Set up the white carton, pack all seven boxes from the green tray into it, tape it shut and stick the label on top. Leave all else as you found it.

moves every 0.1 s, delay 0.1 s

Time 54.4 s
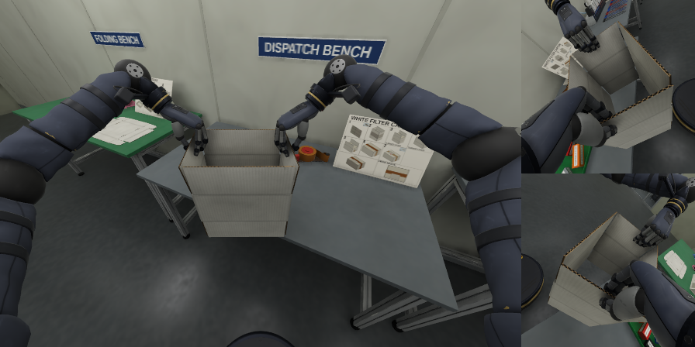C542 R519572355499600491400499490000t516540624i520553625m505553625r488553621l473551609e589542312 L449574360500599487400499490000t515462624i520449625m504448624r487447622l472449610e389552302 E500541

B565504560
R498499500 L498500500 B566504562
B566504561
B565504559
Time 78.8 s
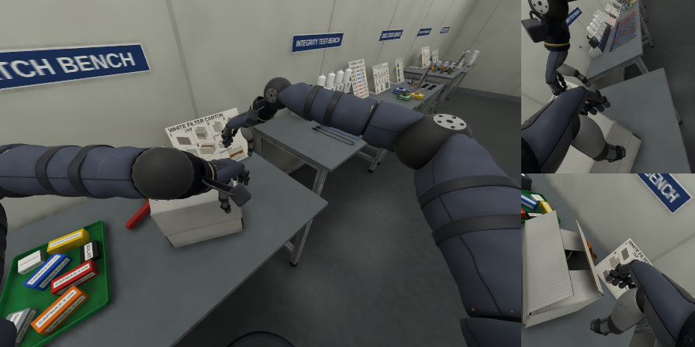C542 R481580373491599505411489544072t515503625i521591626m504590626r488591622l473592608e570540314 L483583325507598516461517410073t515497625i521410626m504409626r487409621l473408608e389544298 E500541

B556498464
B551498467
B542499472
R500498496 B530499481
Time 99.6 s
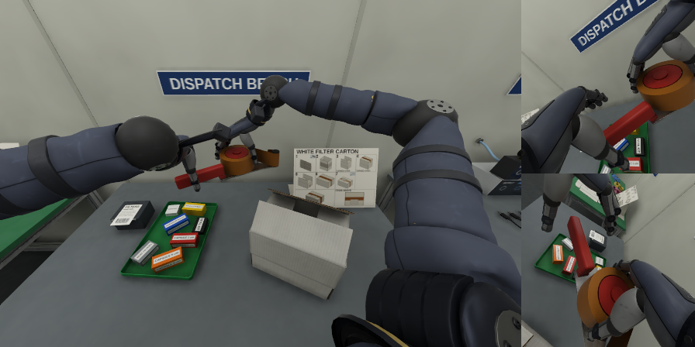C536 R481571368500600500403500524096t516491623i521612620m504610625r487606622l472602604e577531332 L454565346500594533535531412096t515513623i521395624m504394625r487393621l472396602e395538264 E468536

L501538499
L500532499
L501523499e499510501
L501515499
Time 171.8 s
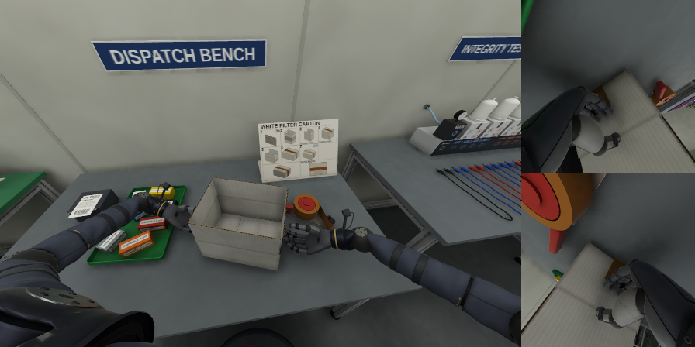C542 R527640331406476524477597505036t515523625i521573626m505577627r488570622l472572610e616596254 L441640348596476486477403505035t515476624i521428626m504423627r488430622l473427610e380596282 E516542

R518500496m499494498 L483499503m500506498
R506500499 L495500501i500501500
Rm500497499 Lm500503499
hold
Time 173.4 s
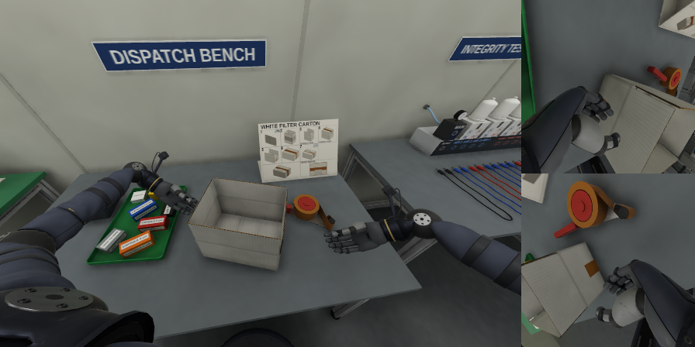C542 R554622315402514485507591540032t515523625i521570625m504570625r488570622l472572610e631574240 L437625351583511445485410459031t515476624i521430626m504430625r488430622l473427610e379587289 E516542

R520481488511490490500 L502484503514511505500
R520481488510490490500e507481486 L502484503514511504500
R520481487510490490500 L502484502515510504500e497490503
R520481487510489490500 L502484501515510505500e496488502
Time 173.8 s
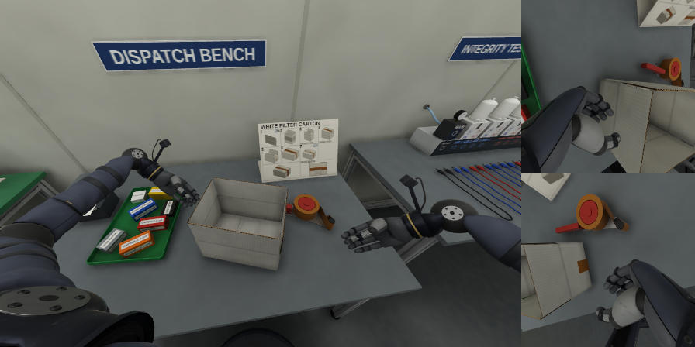C542 R564614309409533474514582556032t515523625i521570625m504570625r488570622l472572610e634567233 L438618352571530436483420443031t515476624i521430626m504430625r488430622l473427610e378583290 E516542

R520482487511489490500 L502484501514511505500
R519482487511490490500 L502484502514511504500
R519481488510490490500 L502484502515510504500
R519481487510490489500 L502484501515510504500
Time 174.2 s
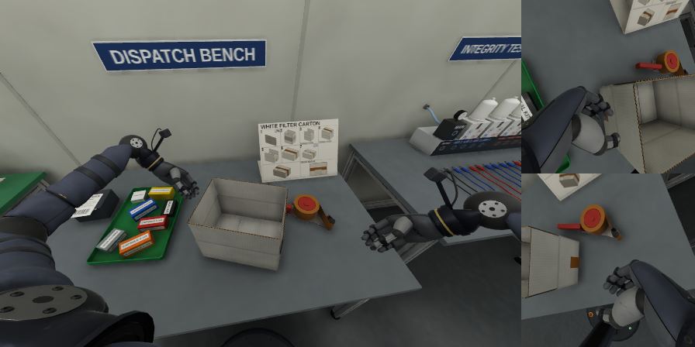C542 R573607303420551468516569570032t515523625i521570625m504570625r488570622l472572610e635562225 L438612353557550435478433429031t515476624i521430626m504430625r488430622l473427610e377580291 E516542

R519481487511490489500 L502484500514511504500
R519482486510490490500 L502484501514511505500
R519482486510490490500 L503484501514510505500
R519482486510489490500 L503484500514510504500
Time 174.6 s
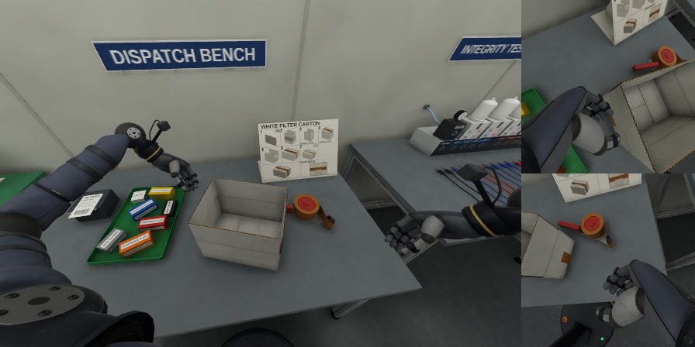C542 R582599297436569467515554583032t515523625i521570625m504570625r488570622l472572610e636558216 L439606353543567440469448420031t515476624i521430626m504430625r488430622l473427610e377577292 E516542

R519482486510489490500 L503484499515511504500
R519482486510490490500 L505484498515511505500
R519482486511490489500 L507484497514511504500
R519482486511490489500 L510484496514511504500
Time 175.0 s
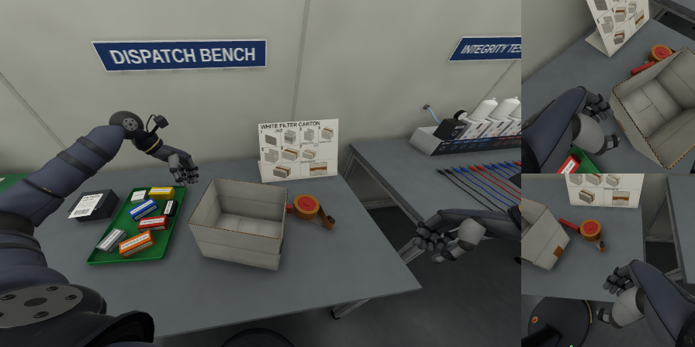C542 R591592291453583470508538592032t515523625i521570625m504570625r488570622l472572610e635555206 L440599353528582451458464417031t515476624i521430626m504430625r488430622l473427610e376574291 E516542

R519482486510490490500 L513484494514510505500
R519483486510490490500 L516484492514510504500
R519483486510490490500 L518484490514511504500
R519482485510490490500 L521483488515511504500
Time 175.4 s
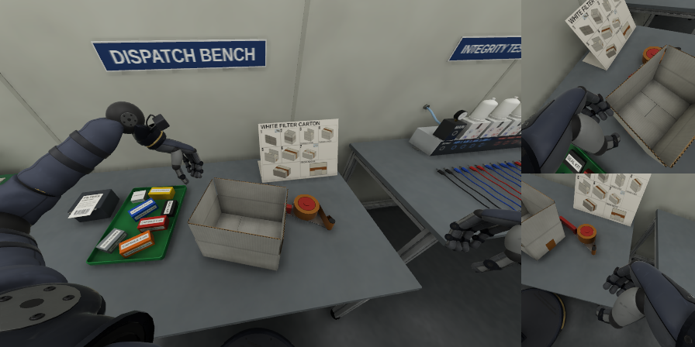C542 R601584285472594479498522598032t515523625i521570625m504570625r488570622l472572610e633554196 L446593350515593467446479418031t515476624i521430626m504430625r488430622l473427610e376572292 E516542

R519483485510490490500 L523483487515511504500
R519483485510490489500 L524484486514511505500
R519483485511490489500 L526484485514510505500
R519484485511490490500e491505477 L526484486514510504500
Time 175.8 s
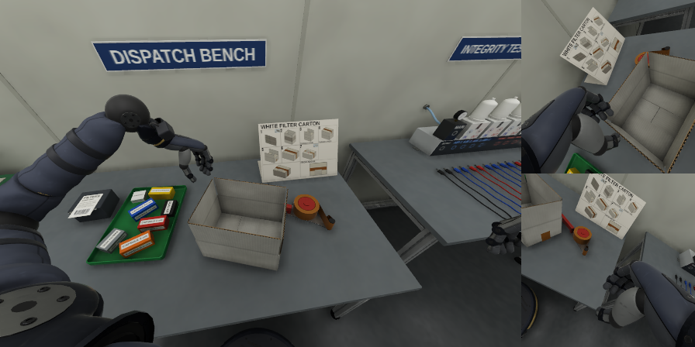C542 R610577279491599492485507599032t515523625i521570625m504570625r488570622l472572610e629554185 L457585345504599488435493425031t515476624i521430626m504430625r488430622l473427610e378573296 E516542

R518485486509491491500 L524485486513510504500
R511491492505494494500 L515491491508507502500
R503497498502498498500
hold
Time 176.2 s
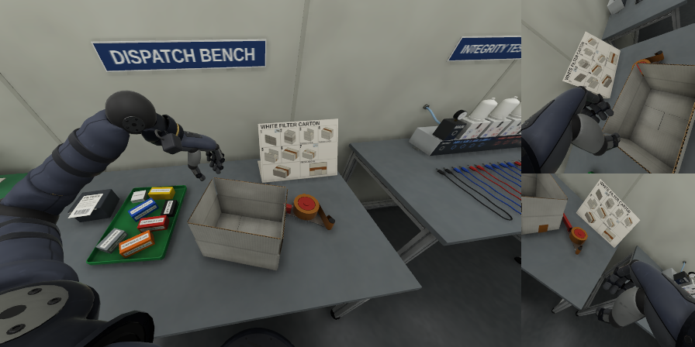C542 R615573275500600500477500597032t515523625i521570625m504570625r488570622l472572610e626555180 L463581341500600500427500431031t515476624i521430626m504430625r488430622l473427610e381574300 E516542

hold
R500500500
L500499500
hold
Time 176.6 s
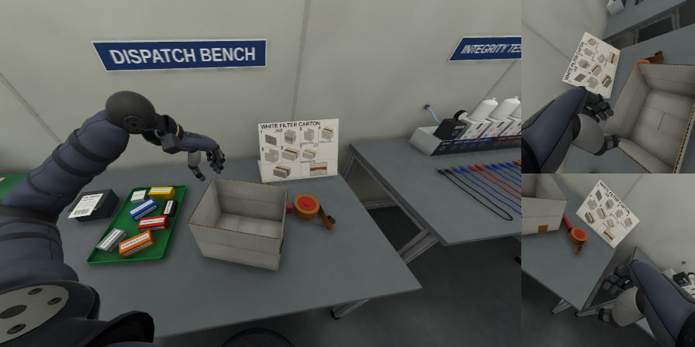C542 R615573275500600500477500597032t515523625i521570625m504570625r488570622l472572610e626555179 L463581342500600500427500431031t515476624i521430626m504430625r488430622l473427610e382574300 E516542

R501500500
hold
hold
hold
B503500500
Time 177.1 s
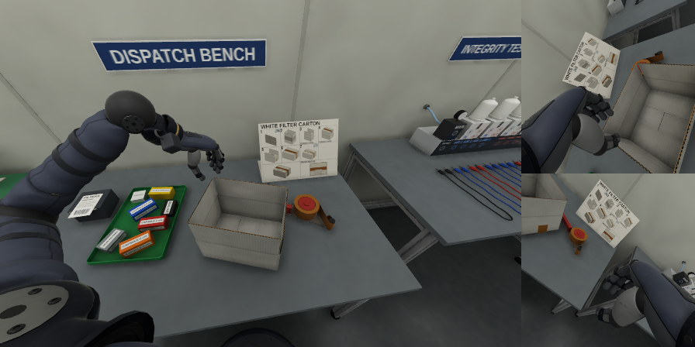C542 R615573275500600500477500597032t515523625i521570625m504570625r488570622l472572610e626555179 L463581342500600500427500431031t515476624i521430626m504430625r488430622l473427610e382574300 E516542

B512500500
B519500500
B516500500
hold
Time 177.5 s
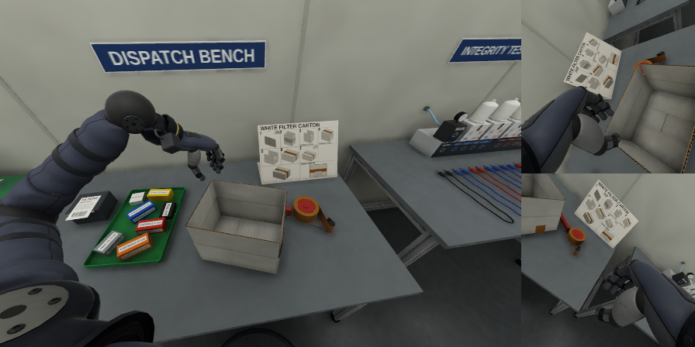C542 R615573275500600500477500597032t515523625i521570625m504570625r488570622l472572610e626555180 L463581342500600500427500431031t515476624i521430626m504430625r488430622l473427610e382574300 E516542

R499499496
hold
hold
hold
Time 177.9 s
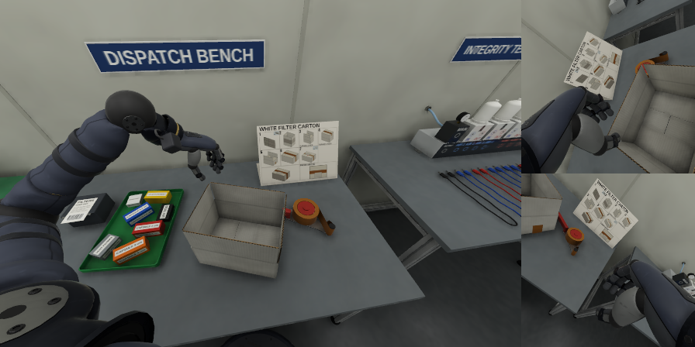C542 R615573275500600501477499597032t515523625i521570625m504570625r488570622l472572610e626555180 L463581342500600500427500431031t515476624i521430626m504430625r488430622l473427610e382574301 E516542

hold
hold
hold
E501500
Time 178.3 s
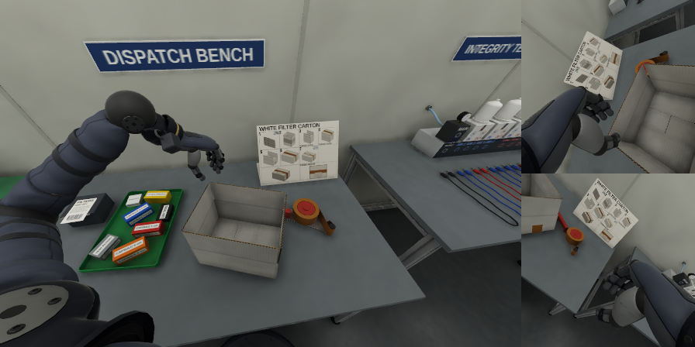C542 R615573275500600500477500597032t515523625i521570625m504570625r488570622l472572610e626555179 L463581342500600500427500431031t515476624i521430626m504430625r488430622l473427610e382574300 E516542

E516499
E544497
E577495
E602493
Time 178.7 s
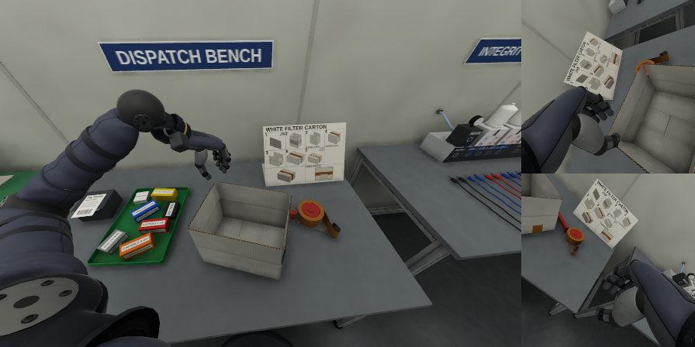C542 R620573262500600500487500599032t515523625i521570625m504570625r488570622l472572610e620555166 L475581345500600500420500439031t515476624i521430626m504430625r488430622l473427610e390574311 E522541

E609493
E598493
E568495
hold
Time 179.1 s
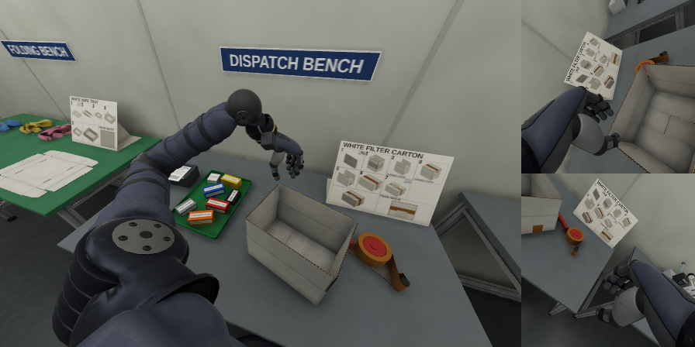C540 R622574206500600500532500595032t515523625i521570625m504570625r488570622l472572610e580556119 L527582343500600500402500480031t515476624i521430626m504430625r488430622l473427610e436575350 E548540

hold
hold
hold
hold
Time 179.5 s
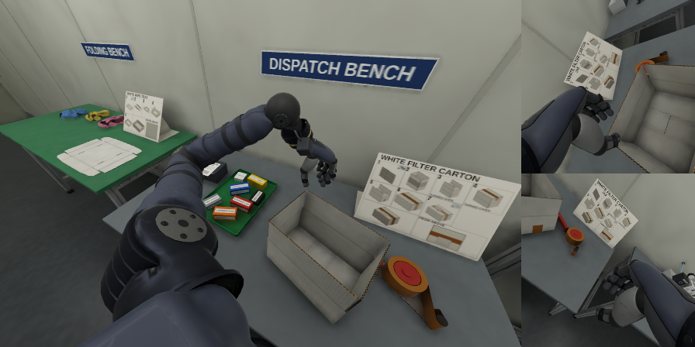C540 R619574196500600500539500592032t515523625i521570625m504570625r488570622l472572610e571556112 L537582340500600500401500488031t515476624i521430626m504430625r488430622l473427610e446575355 E553539

hold
Rl500501500 L498502502500499500500t500501500i500499500r500499500l500499500
Rt500491499i500509500m500509500r500509500l500509500 L490509512498492501500t500509500i500491500m500491500r500491500l500491500
Rt500483499i500517500m500515500r500516500l500517499 L480517523496485501500t500518500i500483500m500485500r500484500l500483499
Rt500476500i500523500m500521500r500523500l500518498 L475521528496482501500i500485500m500485500r500485500l500486499
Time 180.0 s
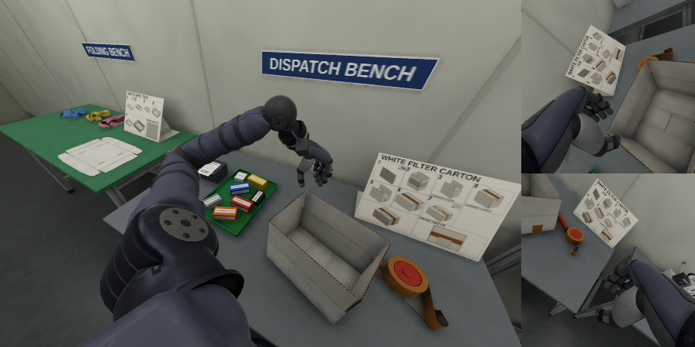C540 R619574196500600500539500592049t515515624i521579625m504579625r488579622l472582610e570556112 L532586345499600497403498477049t515485625i521421626m504421626r488421622l472418610e437572352 E553539

Rt501478500i500521500m500525500r500526500l500518495 L475522528496482501500
Rt501483500i500515500m500520500r500517500l500513495 L476521528496482501500
R501500500t500489498m500512499r500509499l500510495 L476521527496482502500l500499500
Ri500505499r500504499 L476521527496482502500
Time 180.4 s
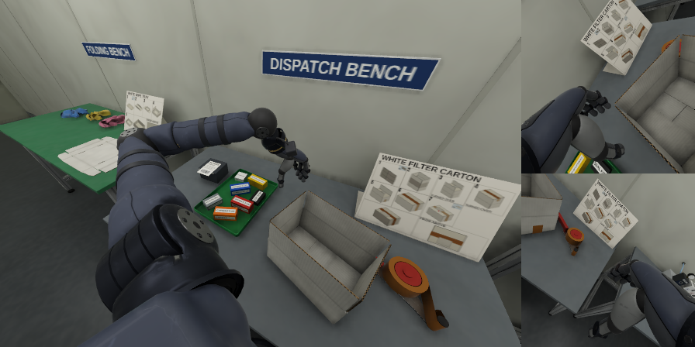C540 R619574196500600500539500592096t515491624i521603625m504604626r488604622l472602604e571556112 L521596357498599490413494451066t515494624i521413626m504413625r488412622l472410609e421551345 E553539

Rm500502500 L476522528496482501500
L476522529496482501500
R499499501 L475522528496482501500
L475522528496482502500
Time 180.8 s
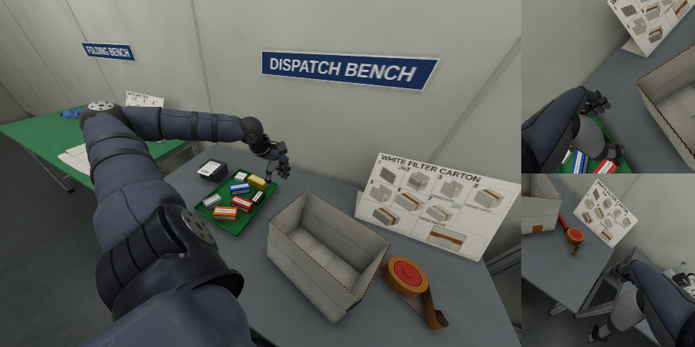C540 R619573196500600500539500592096t515488623i521605624m504607625r488606621l472604602e571556112 L511606370501599483430488430067t515494624i521413626m504413625r488412622l472410609e417539340 E553539

L476521528497482502500
L476521527497482502500
L475522527496483501500
L475522528496482501500
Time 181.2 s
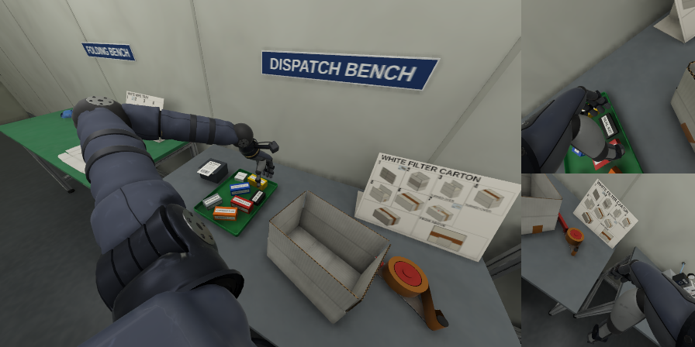C540 R619573196500600500539500592096t515488623i521605624m504607625r488606621l472604602e571556113 L500615382504597477452482414067t515494624i521413626m504413625r488412622l472410609e417538339 E553539

L476522528496482502500
L476522528496482502500
L476522527497482502500
R500499500 L475521527497482502500
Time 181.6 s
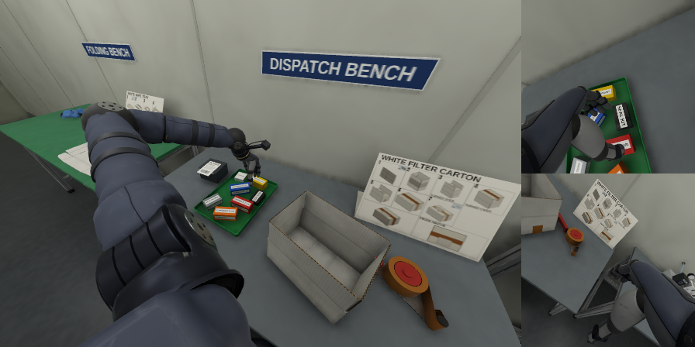C540 R619573196500600500539500592096t515488623i521605624m504607625r488606621l472604602e571556112 L489625394508596473478475406067t515494624i521413626m504413625r488412622l472410609e418542341 E553539

L475522527496483502500
L475522528496483502500
R500500501 L475522528496482502500
L476521527497482501500
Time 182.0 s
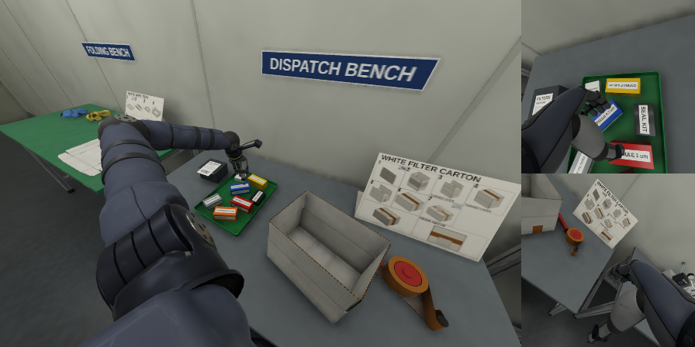C540 R619573196500600500539500592096t515488623i521605624m504607625r488606621l472604602e571556113 L478635407514594469505468405067t515494624i521413626m504413625r488412622l472410609e420551344 E553539

L478520525497483501500
L486512515498490501500
L496503505500497501500
L500499500
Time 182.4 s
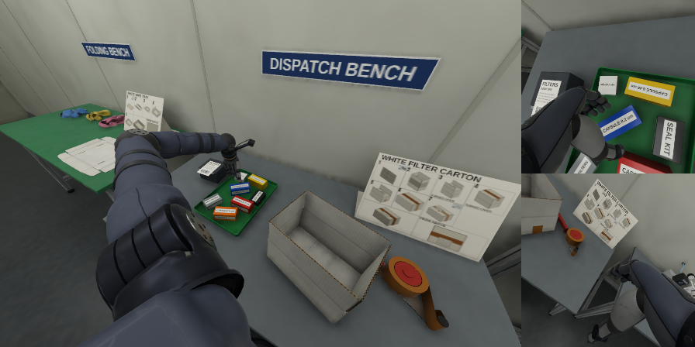C540 R619573196500600500539500592096t515488623i521605624m504607625r488606621l472604602e571556112 L472640414518593469520465408067t515494624i521413626m504413625r488412622l472410609e422558346 E553539

hold
hold
hold
R499499501 L500500501
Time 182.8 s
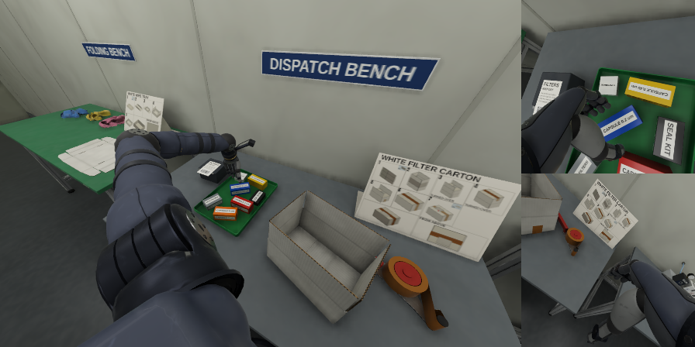C540 R619573196500600500539500592096t515488623i521605624m504607625r488606621l472604602e571556113 L472640414518594469520466408067t515494624i521413626m504413625r488412622l472410609e422558346 E553539

R499499501 L501500501
hold
hold
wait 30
L500508499
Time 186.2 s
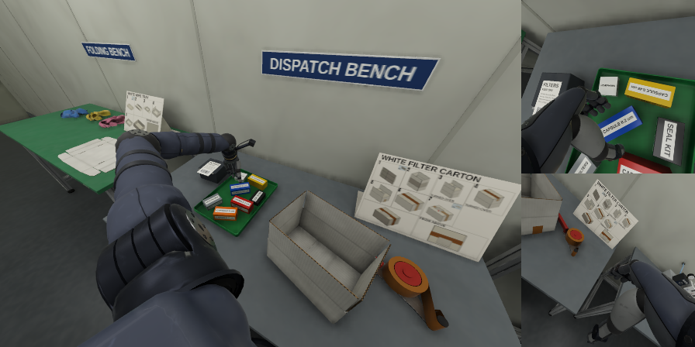C540 R619573196500600500539500592096t515488623i521605624m504607625r488606621l472604602e571556113 L473640414518594469520466408067t515494624i521413626m504413625r488412622l472410609e422558346 E553539

L501516498
R500500501 L501519498500501500500
L501519499
L501523499
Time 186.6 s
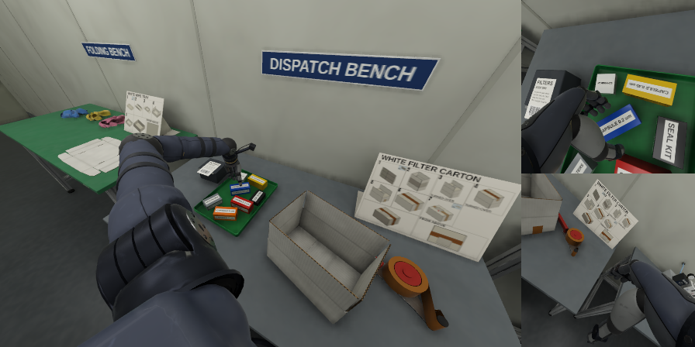C540 R619573197500600500539500592096t515488623i521605624m504607625r488606621l472604602e571556113 L473647413517594469520466408067t515494624i521413626m504413625r488412622l472410609e423563346 E553539

L501525499
L500521499
L500515500
L500507500
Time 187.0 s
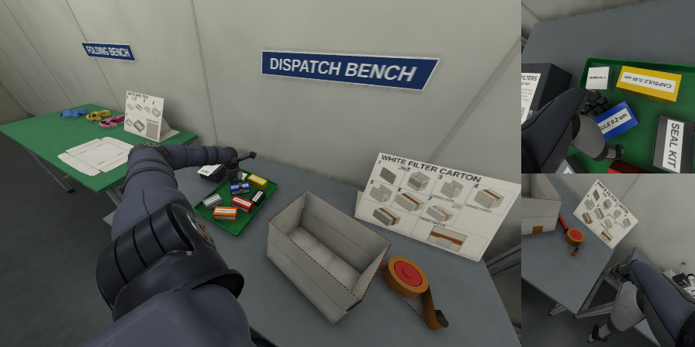C540 R619573197500600500539500592096t515488623i521605624m504607625r488606621l472604602e571556113 L473657413517593469520466408067t515494624i521413626m504413625r488412622l472410609e425569347 E553539

Lm500499500
L500502499
Lm500498500
Lm500498501
hold
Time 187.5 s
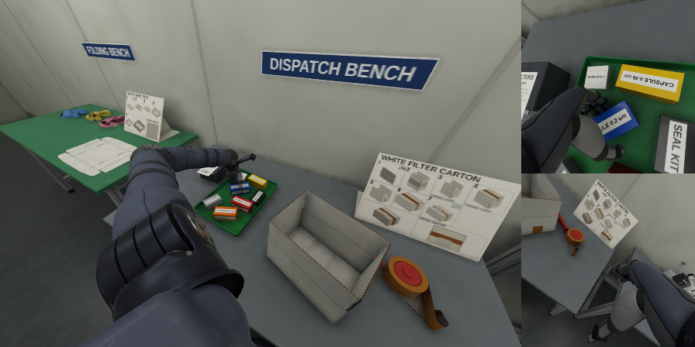C540 R619573197500600500539500592096t515488623i521605624m504607625r488606621l472604602e571556113 L473657413517594470520467408066t515494624i521413626m504414625r488412622l472410609e425569347 E553539

Li500499499m500497501
hold
Le502498502
hold
Li500500501m499496501e503495503
hold
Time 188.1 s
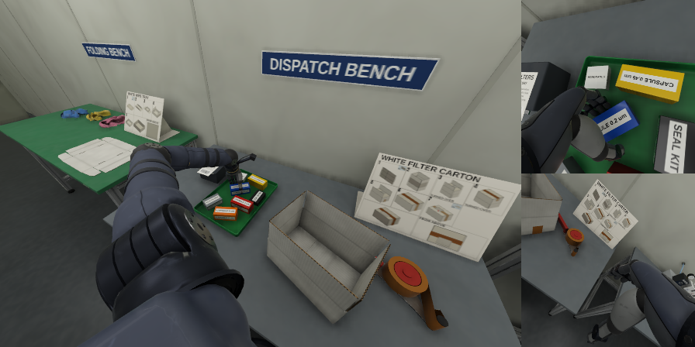C540 R619573197500600500539500592096t515488623i521605624m504607625r488606621l472604602e571556113 L473657413517594470520467408067t515494624i521412625m504413625r488412622l472410609e426568348 E553539

L500502500e503495503
Li500501500m500496501e503494503
Lm500495501
Le502496502
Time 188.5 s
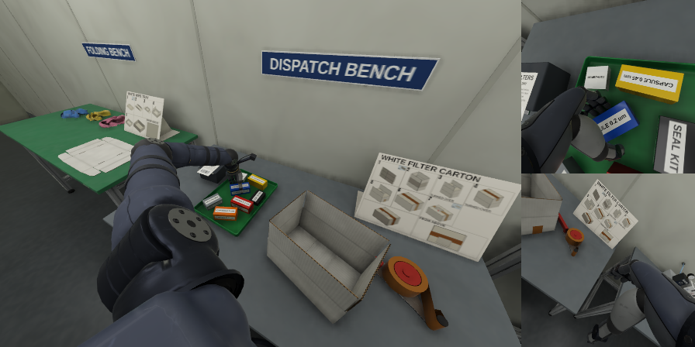C540 R619573197500600500539500592096t515488623i521605624m504607625r488606621l472604602e571556113 L473657413517594470520467408066t515494624i521413626m503414625r488412622l472410609e427565348 E553539

hold
Lm500494501e502497502
hold
Le502496503
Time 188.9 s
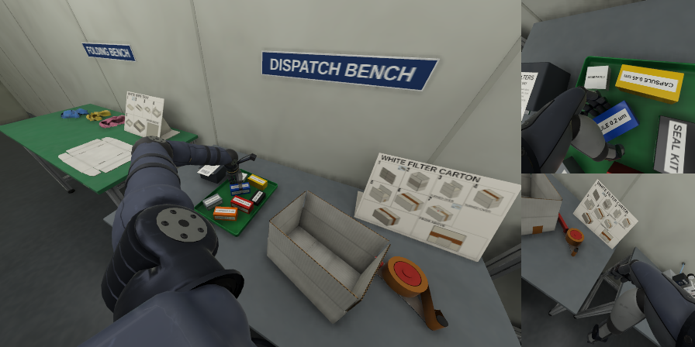C540 R619573197500600500539500592096t515488623i521605624m504607625r488606621l472604602e571556113 L473657413517594470520467408066t515494624i521413626m504413625r488412622l472410609e427564349 E553539

hold
Lm500494501e503496503
hold
Lm500494501
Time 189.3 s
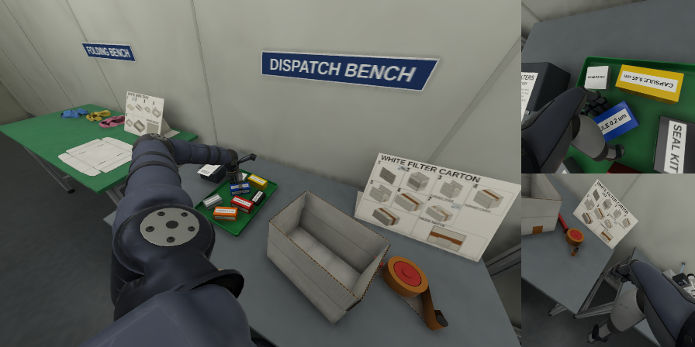C540 R619574197500600500539500592096t515488623i521605624m504607625r488606621l472604602e571556113 L473658413517594470520467408066t515494624i521413626m504413625r488412622l472410609e428563350 E553539

hold
hold
Lm500493500
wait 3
L499502500e501498502
hold
hold
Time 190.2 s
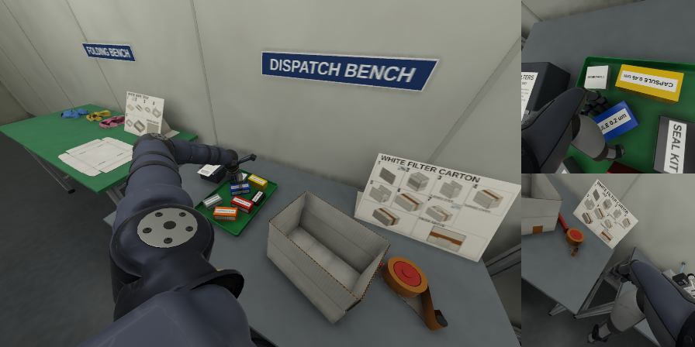C540 R619574197500600500539500592096t515488623i521605624m504607625r488606621l472604602e571556113 L473658413517594470520467408067t515494624i521413626m504412625r488412622l472410609e429562350 E553539

hold
hold
Lm500494501
hold
Lm500495501
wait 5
Lm500495502
hold
hold
Lm500495501
hold
Lm500495500
hold
hold
Lt500495500i500503500m500502500r500504500l500505500
Li500504500m500504500r500505500l500506500
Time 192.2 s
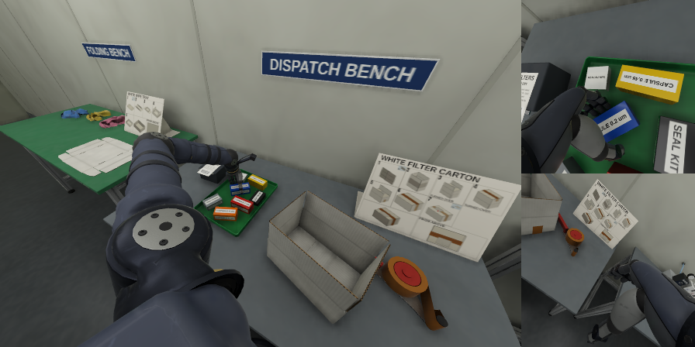C540 R619573197500600500539500592096t515488623i521605624m504607625r488606621l472604602e571556113 L473658414517594470520467408065t515493624i521413626m504412625r488413622l473412609e429562350 E553539

Lt500495500i500504500m500505500r500505500l500505500
Lt500495500i500504500m500505500r500505500l500505500
Li500505500m500505500r500505500l500506500
Lt500496500i500505500m500505500r500505500l500506500
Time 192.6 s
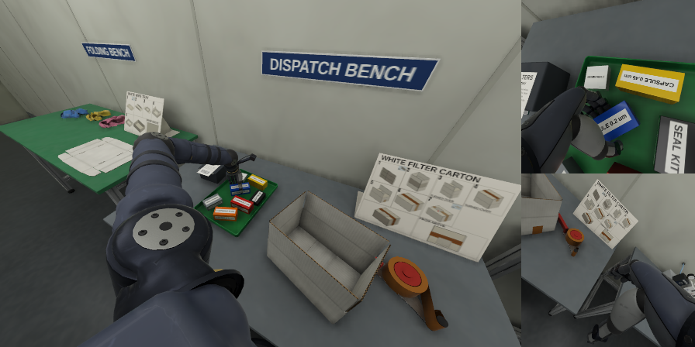C540 R619573197500600500539500592096t515488623i521605624m504607625r488606621l472604602e571556113 L473658413517594469520466408053t515487624i521419626m504419625r488420622l472420609e429562350 E553539

Lt500496500i500505500m500505500r500505500l500506500
Lt500496500i500505500m500505500r500505500l500506500
Lt500501500i500506500m500501500r500505500l500505500
Lt500496500i500502500r500501500l500501500
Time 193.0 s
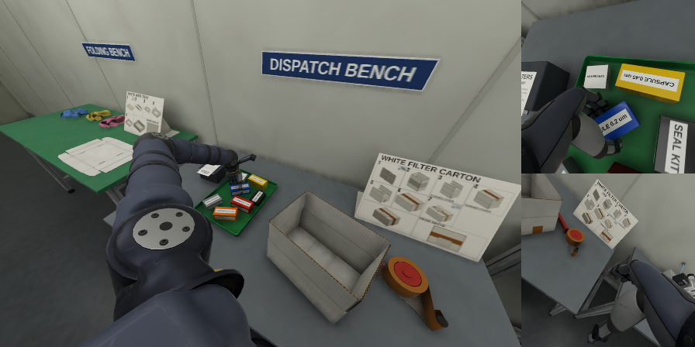C540 R619573197500600500539500592096t515488623i521605624m504607625r488606621l472604602e571556113 L473658413517594469520466408047t515486624i521424626m504424625r488425622l472427609e429562350 E553539

Lt500487498i500504499m500502499r500501500
Lt501478496i500507498m500504499r500502499
L500496500t501479496i500510498m500505499r500503499
L501479499500501500500t501480497i499513498m500507499r500504499l500502500
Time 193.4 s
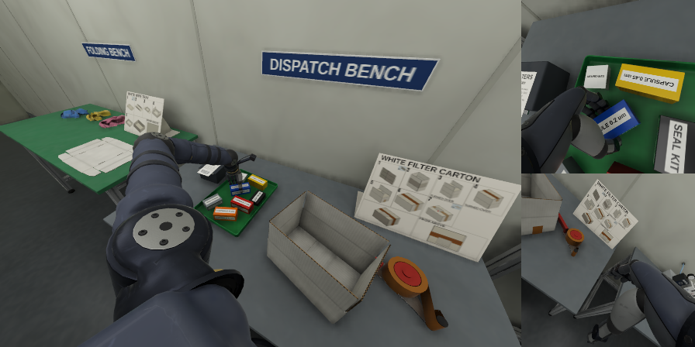C540 R619573197500600500539500592096t515488623i521605624m504607625r488606621l472604602e571556113 L473658413517594469520466408042t516481624i521424625m504424625r487425622l472427609e428562349 E553539

L502462497500503500500t501482497
L506462492500509500500
L510472488500515500500t500481496
L513480487499517500500
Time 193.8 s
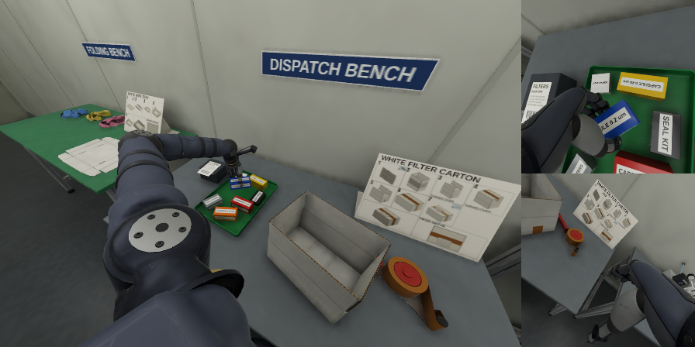C540 R619573197500600500539500592096t515488623i521605624m504607625r488606621l472604602e571556113 L476643410513594468507467406042t516482624i520425626m504425625r487426621l472429609e422559346 E553539

L514482487499518500500
L513482486500519500500
L512482485500519500500
L514481485499519500500
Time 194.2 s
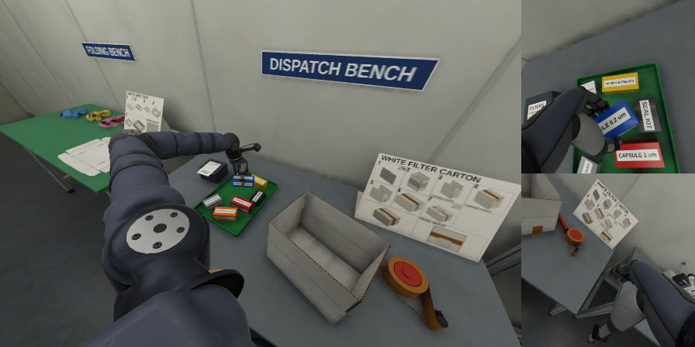C540 R619573197500600500539500592096t515488623i521605624m504607625r488606621l472604602e571556113 L481635403503594465481466408042t516482624i520425626m504425625r487426621l472429609e419557344 E553539

L514482485499518500500
L513482485500518499500
L513482485500519499500
L513482485500519500500
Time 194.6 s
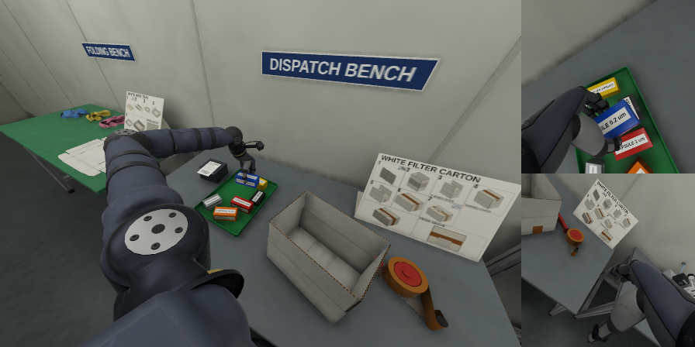C540 R619573197500600500539500592096t515488623i521605624m504607625r488606621l472604602e571556113 L486627397493594466455466417042t516482624i520425626m504425625r487426621l472429609e418557343 E553539

L514482485499518500500
L514482485499518500500t499481496i500512498
L514482485500519500500
L513482485500519500500
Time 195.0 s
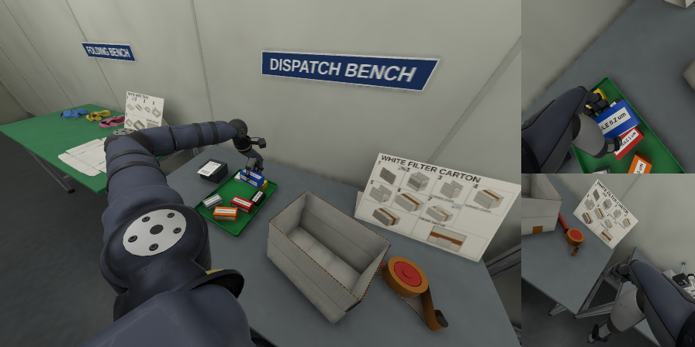C540 R619573197500600500539500592096t515488623i521605624m504607625r488606621l472604602e571556113 L492619390483594469433466434042t515482624i521425626m504425625r487426621l472429609e419557343 E553539

L513482485500518500500
L513482485499518500500
L513482484499519500500
L514483484500518500500
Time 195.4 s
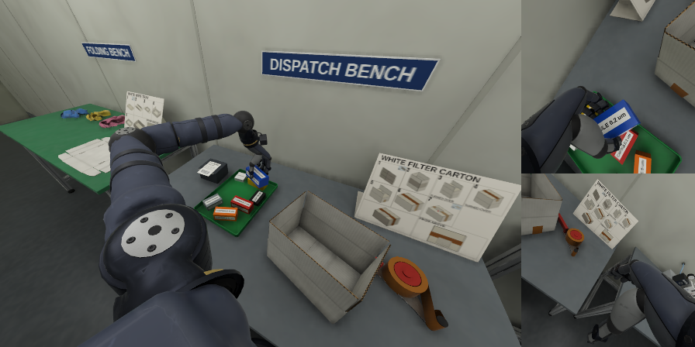C540 R619573197500600500539500592096t515488623i521605624m504607625r488606621l472604602e571556113 L497611383475593475417466456042t515482624i521425626m504425625r487426621l472429609e421556345 E553539

L514483483500518500500
L515485481500519500500
L516487481500519500500
L517488480499518500500
